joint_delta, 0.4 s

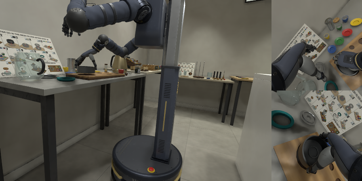R joints 50 -2 -80 96 17 -85 62, 433 170 868, 1 1 -100, 91 42 1, 96, tips 15 -15 121, 21 114 119, 4 114 121, -12 110 120, -28 106 101. L joints 48 52 -25 126 63 -96 29, 480 230 1075, 0 0 -100, -94 34 0, 96, tips 15 12 123, 21 -106 124, 4 -106 125, -13 -107 122, -28 -104 102. Torso joints 713. Base. Camera -228 1029 931, 32 -93 -19, -94 -34 7

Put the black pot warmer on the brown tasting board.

R519510463497513521534500t498522503i498479506m501489502r501490503l500501499 L500500500501500500501500
